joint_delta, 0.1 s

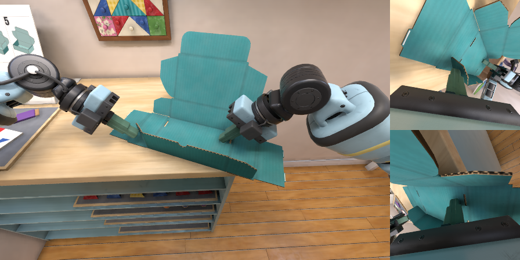R joints 99 42 -54 117 81 -80 87, 507 -99 865, 20 53 -82, -27 -78 -57, 0. L joints 129 53 -93 101 -49 63 -139, 516 147 889, -10 -70 -70, 8 -71 70, 0. Torso joints 280. Base. Head -3 46. Camera 231 -4 1183, 70 -4 -72, -5 -100 0

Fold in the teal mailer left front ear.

R493497490494494499497500 L497467504474496495508500 B500500500
